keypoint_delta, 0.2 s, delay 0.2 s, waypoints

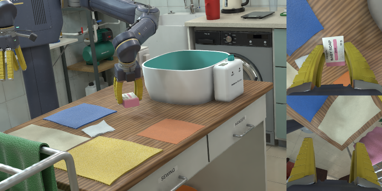R -512 398 1675, 0 100 0, -9 0 -100, 110. L -116 560 1778, -8 95 30, 96 0 28, 56. Camera 634, -3 30 95, 99 10 0

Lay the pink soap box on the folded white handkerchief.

R500500500500500499499500499 L436500436481499503498499486
